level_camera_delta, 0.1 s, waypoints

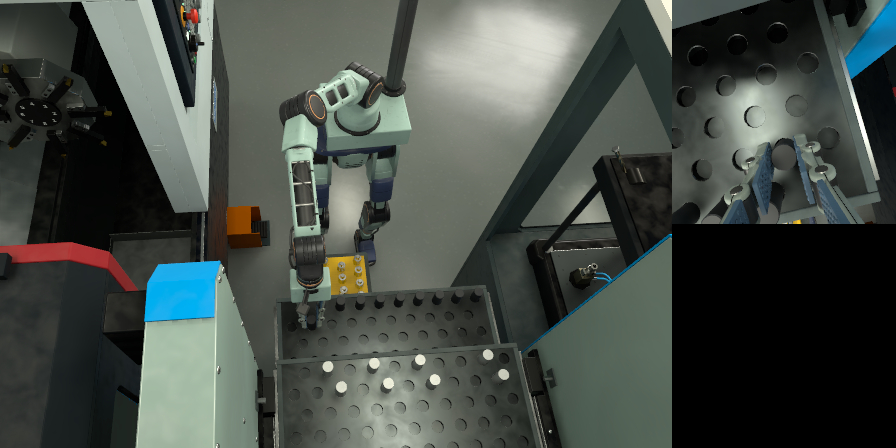R -9 1406 459, 2 97 -25, -100 0 -9, 24. Base. Camera 1723, 3 88 47, 100 -4 0

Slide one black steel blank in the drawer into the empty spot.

R500492500499500499490 B500500500
